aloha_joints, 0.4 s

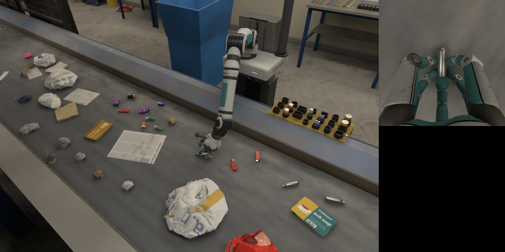R joints -22 64 81 -43 37 -105, 681 141 19, 25 -34 -91, -91 24 -34, 31, tips 0 -31 147, 29 -9 147, 11 15 148, 13 -17 93, -17 -6 148. Torso joints 796. Base. Camera 1488 843 1189, -53 -53 -66, -65 76 -8
[-0.383, 1.109, 1.416, -0.754, 0.640, -1.836, 0.19, 0.000, -0.031, 0.147, 0.029, -0.009, 0.147, 0.011, 0.015, 0.148, 0.013, -0.017, 0.093, -0.017, -0.006, 0.148, 0.796, 0.000, 0.000, 0.000]

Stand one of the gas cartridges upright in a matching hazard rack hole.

[-0.343, 1.056, 1.427, -0.642, 0.641, -1.978, 0.19, 0.000, -0.031, 0.147, 0.029, -0.009, 0.147, 0.009, 0.013, 0.147, 0.013, -0.017, 0.094, -0.016, -0.005, 0.147, 0.796, 0.000, 0.000, 0.000]
